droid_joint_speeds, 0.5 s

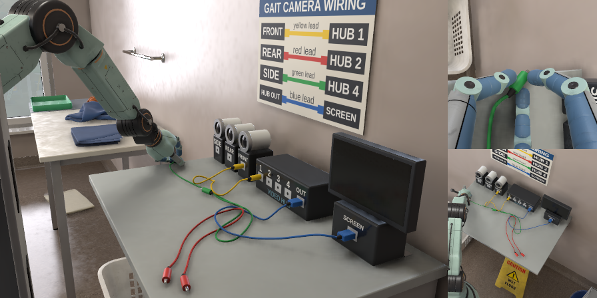R joints -28 44 91 -17 -14 69, 629 382 18, 64 46 -62, 76 -52 39, 16, tips 0 -17 147, 13 8 146, -14 8 146. Torso joints 287. Base. Camera 166 -791 427, 45 84 -29, 88 -47 0

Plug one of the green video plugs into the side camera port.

[0.00, 0.00, 0.00, 0.00, 0.00, 0.00, 1.00, 0.000, 0.009, -0.004, -0.011, -0.005, -0.006, 0.011, -0.006, -0.006, 0.000, 0.000, 0.000, 0.000]
